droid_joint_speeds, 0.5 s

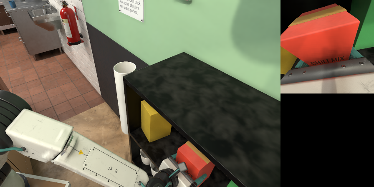R joints 87 32 102 -73 -41 -132, 408 -775 114, 66 -65 -38, -70 -71 0, 99. Camera 48 -648 761, 75 14 -65, 17 -99 -2

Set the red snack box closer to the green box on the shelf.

[0.00, 0.01, 0.00, 0.03, 0.01, -0.02, 0.00]
